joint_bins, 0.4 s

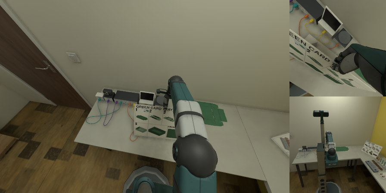R joints -93 54 57 68 3, 10 608 256, 0 -60 -80, 0 80 -60, 0, tips 15 37 124, 22 51 125, 4 53 125. Torso joints 735. Base. Head 100 54. Camera -73 245 877, -10 58 -81, 98 17 0

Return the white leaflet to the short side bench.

128 128 127 128 128 124 128 107 128 128 153 127 128 147 128 128 128 128 128 128 128
